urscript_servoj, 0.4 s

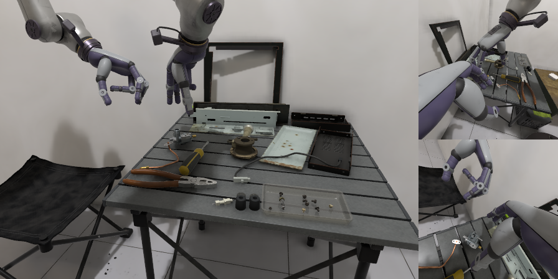R joints -15 83 60 18 23 -70, 597 44 111, -3 -6 -100, 39 92 -7, 106, tips 17 -13 136, 28 115 137, 6 115 138, -11 31 88. L joints 24 67 106 -93 -33 52, 500 154 125, -30 -54 -78, -88 48 0, 56, tips 16 -16 137, 26 -88 138, 6 -88 138, -11 -31 88. Camera 145 -487 320, 66 63 -40, 69 -72 -1
servoj([-0.2666, 1.4508, 1.0478, 0.3173, 0.4027, -1.2197]) # right
rq_move(0) # right
set_thumb([0.017, -0.013, 0.136]) # right
set_index([0.028, 0.115, 0.137]) # right
set_middle([0.006, 0.115, 0.138]) # right
set_ring([-0.011, 0.031, 0.088]) # right
servoj([0.4152, 1.1758, 1.8468, -1.6166, -0.5721, 0.9126]) # left
rq_move(120) # left
set_thumb([0.016, -0.016, 0.137]) # left
set_index([0.026, -0.088, 0.138]) # left
set_middle([0.006, -0.088, 0.138]) # left
set_ring([-0.011, -0.031, 0.088]) # left

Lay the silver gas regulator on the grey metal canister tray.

servoj([-0.2616, 1.4755, 1.0178, 0.3157, 0.4137, -1.2321]) # right
rq_move(21) # right
set_thumb([0.017, -0.004, 0.137]) # right
set_index([0.027, 0.108, 0.138]) # right
set_middle([0.005, 0.109, 0.138]) # right
set_ring([-0.011, 0.030, 0.088]) # right
rq_move(119) # left
set_index([0.026, -0.087, 0.138]) # left
